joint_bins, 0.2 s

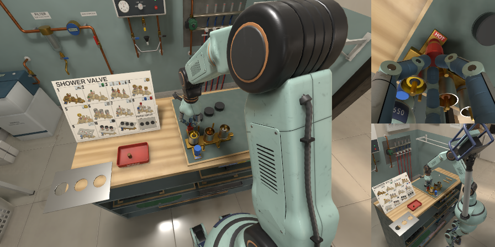R joints -4 24 104 -1 45 93, 471 34 104, -1 0 -100, 3 -100 0, 8, tips 0 -12 147, 10 6 147, -11 6 147. Torso joints 285. Base. Head -17 52. Camera 44 188 669, 59 -18 -78, -30 -96 0

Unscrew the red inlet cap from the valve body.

128 129 128 128 126 165 16 128 128 128 128 128 128 128 128 128 128 128 128 128 128 128
